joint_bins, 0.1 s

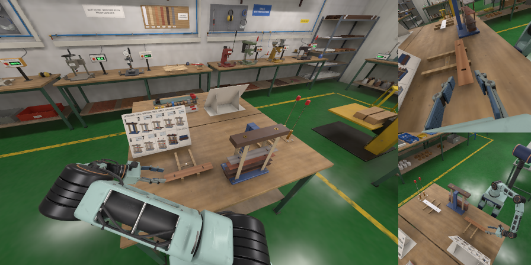R joints -60 69 -31 76 -12 78 -46, 470 166 69, -1 -82 -57, -100 0 1, 60. Torso joints 430. Base. Head -20 39. Camera 1 106 717, 73 -26 -63, -33 -94 0

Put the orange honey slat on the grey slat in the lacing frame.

129 130 128 128 128 126 128 110 128 128 128 128 128 128
